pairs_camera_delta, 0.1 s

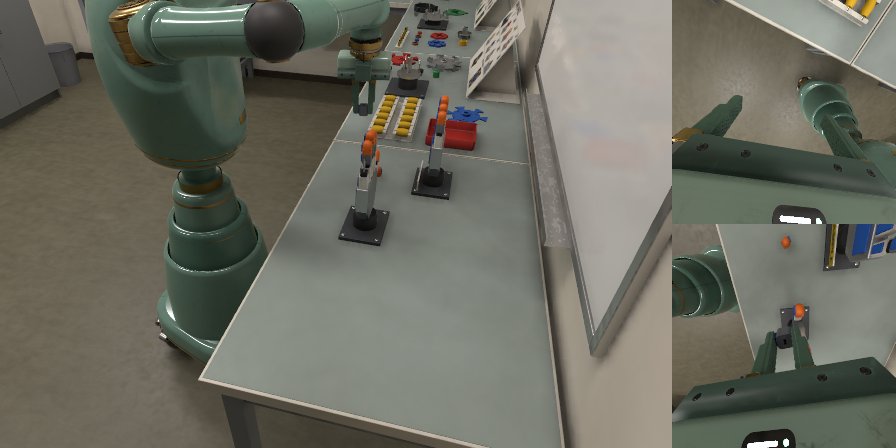R 61 -264 1068, 1 78 62, 99 7 -10, 21. L -66 -648 1496, 0 79 61, -9 61 -79, 110. Base. Camera 711, 0 -79 -61

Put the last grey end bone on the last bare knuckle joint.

R: position x=-1 y=+11 z=-52 rotation rx=-0.6 ry=+2.8 rz=+2.2 grip=-21 | L: position x=+0 y=+0 z=+0 rotation rx=+0.1 ry=+0.0 rz=+0.0 | base forward=+0 left=+0 turn_left=+0.0
